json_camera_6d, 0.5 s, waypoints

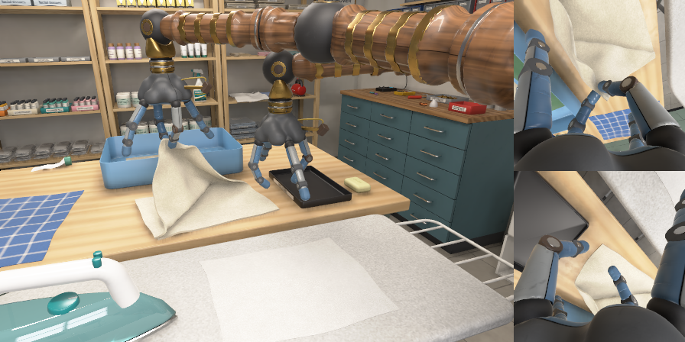R 63 23 904, 3 93 35, -95 14 -28, 59, tips 0 -39 178, 146 0 158, 0 40 179, -146 0 158. L -230 -76 915, 1 94 35, 62 27 -74, 1, tips 0 10 175, 123 0 175, -2 -11 175, -116 0 177. Camera 424, -2 -94 -35
{"right": {"position": [0.063, 0.023, 0.904], "rotation": [0.316, 0.326, -0.891, -0.948, 0.140, -0.285], "gripper": 0.059, "thumb": [0.000, -0.039, 0.178], "index": [0.146, 0.000, 0.158], "middle": [0.000, 0.040, 0.179], "ring": [-0.146, 0.000, 0.158]}, "left": {"position": [-0.230, -0.076, 0.915], "rotation": [0.784, -0.228, 0.577, 0.620, 0.266, -0.738], "gripper": 0.001, "thumb": [0.000, 0.010, 0.175], "index": [0.123, 0.000, 0.175], "middle": [-0.002, -0.011, 0.175], "ring": [-0.116, 0.000, 0.177]}}

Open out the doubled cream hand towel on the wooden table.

{"right": {"position": [0.029, 0.065, 0.924], "rotation": [0.316, 0.382, -0.868, -0.949, 0.141, -0.283], "gripper": 0.059, "thumb": [0.000, -0.039, 0.178], "index": [0.146, 0.000, 0.157], "middle": [0.000, 0.039, 0.179], "ring": [-0.146, 0.000, 0.157]}, "left": {"position": [-0.231, -0.076, 0.914], "rotation": [0.784, -0.228, 0.577, 0.620, 0.267, -0.738], "gripper": 0.000, "thumb": [0.000, -0.005, 0.165], "index": [0.129, 0.000, 0.170], "middle": [0.000, 0.012, 0.159], "ring": [-0.115, 0.000, 0.177]}}
